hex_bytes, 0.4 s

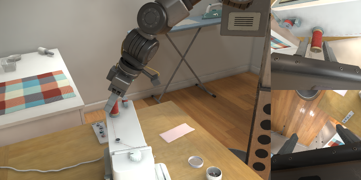R 152 53 1268, 0 100 0, -38 0 -92, 110. L -100 376 668, -49 87 10, -22 -1 -98, 41. Camera 1467, -3 45 89, 100 7 0

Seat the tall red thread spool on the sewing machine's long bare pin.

80080080080080080000076A8134CC80080080073D
